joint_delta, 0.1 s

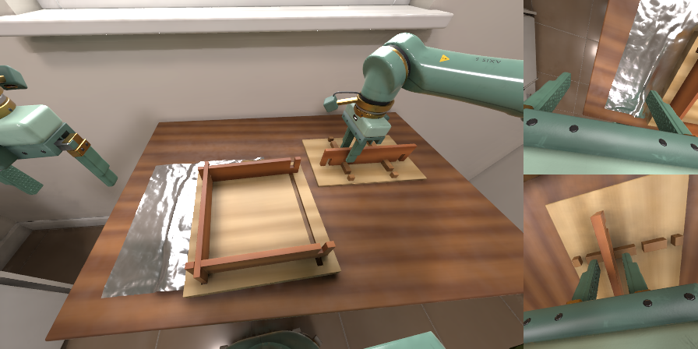R joints 122 58 -99 105 -119 109 -73, 548 -303 53, 0 -1 -100, 100 -10 0, 34. L joints 140 60 -100 119 151 -119 97, 474 270 146, 0 0 -100, -4 -100 0, 110. Torso joints 132. Base. Head -10 50. Camera 245 -13 376, 63 -11 -77, -17 -99 0

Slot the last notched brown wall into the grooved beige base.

R493501500499501494501500 B500500500 E501500
